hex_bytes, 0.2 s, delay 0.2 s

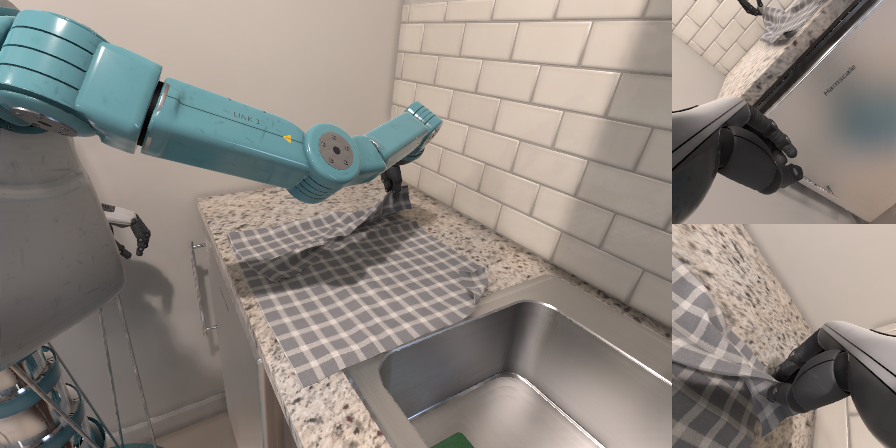R 157 331 827, 22 97 12, -40 -3 92, 0, tips 15 38 124, 21 51 126, 5 52 126. L -454 463 721, 16 98 7, -90 18 -41, 10, tips 15 -34 124, 21 -59 125, 4 -60 125. Camera 1324, 2 46 89, 100 -5 0

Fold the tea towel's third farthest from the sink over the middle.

80182C7E37FA806807FFF800800800800800800800800800800800800800800800E57800800800800800800800800800
